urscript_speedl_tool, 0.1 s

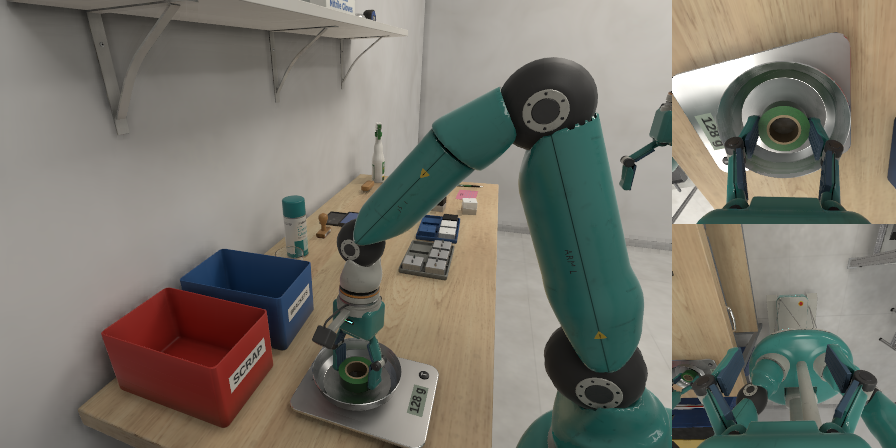R 548 220 608, 0 100 0, 93 0 -37, 96. L 19 479 487, -4 100 -7, -80 1 61, 59. Camera 522, -1 39 92, 100 3 0

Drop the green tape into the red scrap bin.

speedl(in_tool([0.000, 0.000, 0.000, 0.00, 0.00, 0.00]), a=5) # right
rq_move(0) # right
speedl(in_tool([0.008, 0.003, -0.134, 0.00, 0.00, 0.00]), a=5) # left
rq_move(133) # left
